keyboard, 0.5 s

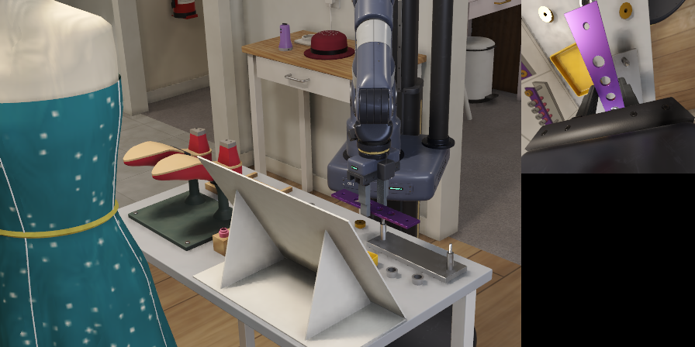R 197 748 1524, 0 100 0, 77 0 63, 40. Camera 1663, -2 40 92, 100 6 0

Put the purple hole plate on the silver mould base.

> d1 f8 s1 e1 x10
